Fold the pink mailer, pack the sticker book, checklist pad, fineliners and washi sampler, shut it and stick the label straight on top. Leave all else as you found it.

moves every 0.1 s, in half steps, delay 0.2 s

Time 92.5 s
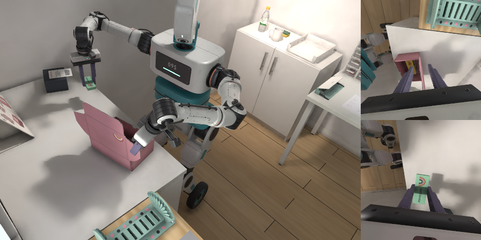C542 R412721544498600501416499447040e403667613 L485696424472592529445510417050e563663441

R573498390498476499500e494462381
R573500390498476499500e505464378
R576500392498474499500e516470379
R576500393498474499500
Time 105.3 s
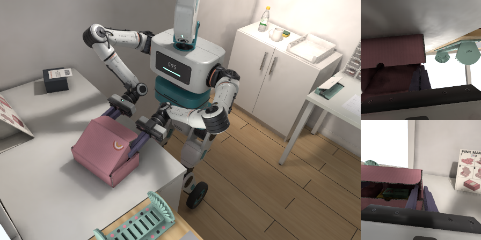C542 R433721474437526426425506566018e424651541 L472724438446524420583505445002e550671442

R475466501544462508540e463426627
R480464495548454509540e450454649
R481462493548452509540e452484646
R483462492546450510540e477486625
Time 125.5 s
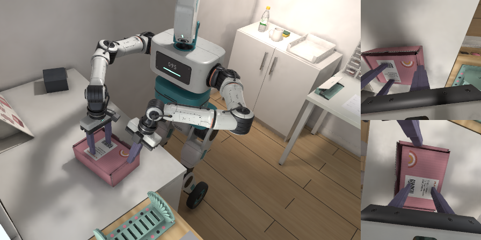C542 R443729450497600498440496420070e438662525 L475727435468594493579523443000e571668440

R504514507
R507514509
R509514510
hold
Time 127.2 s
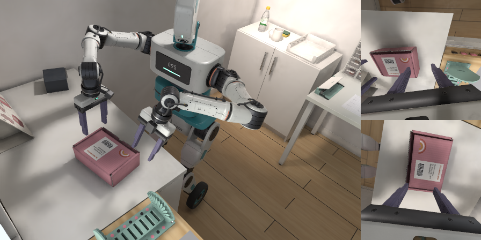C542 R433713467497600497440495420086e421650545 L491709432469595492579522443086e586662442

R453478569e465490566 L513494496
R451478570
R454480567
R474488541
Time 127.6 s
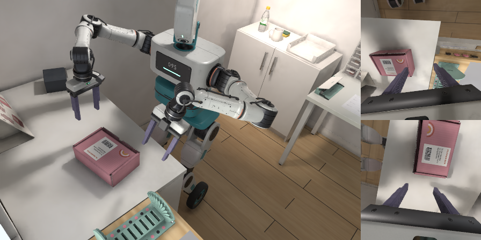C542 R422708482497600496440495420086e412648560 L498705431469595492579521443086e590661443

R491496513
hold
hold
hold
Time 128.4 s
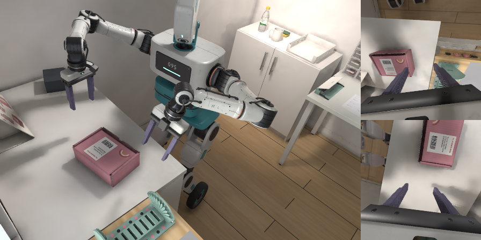C542 R417706490497600497440496420086e410648565 L498705431470595492579521443086e590661443

hold
hold
hold
hold
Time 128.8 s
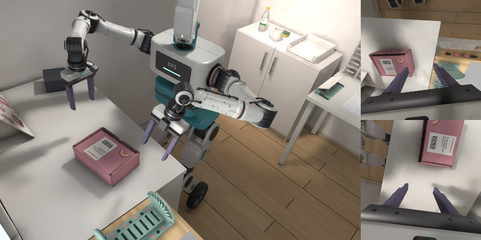C542 R417706490497600497440496420086e410648565 L498705431470595492579521443086e590661443

done
